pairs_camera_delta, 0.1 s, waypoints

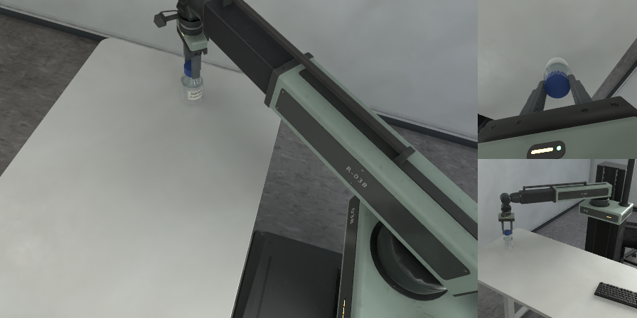R -140 -275 974, -11 49 86, -43 -81 40, 45. Camera 854, 11 -49 -86

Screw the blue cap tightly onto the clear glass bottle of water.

position x=-2 y=+1 z=+1 rotation rx=-0.2 ry=+1.2 rz=+2.1 grip=-7
